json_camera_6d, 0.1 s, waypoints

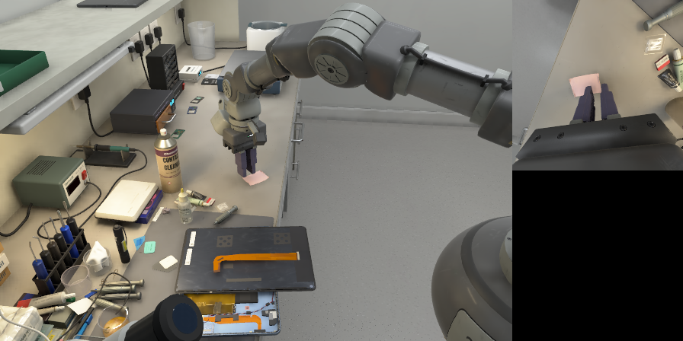R -24 -3 1016, 3 83 56, -82 34 -46, 16. Camera 1348, -1 -83 -56
{"arm": {"position": [-0.024, -0.003, 1.016], "rotation": [0.567, 0.448, -0.691, -0.823, 0.336, -0.458], "gripper": 0.016}}

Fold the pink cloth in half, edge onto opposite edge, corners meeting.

{"arm": {"position": [-0.024, 0.021, 1.024], "rotation": [0.583, 0.440, -0.683, -0.812, 0.350, -0.468], "gripper": 0.016}}
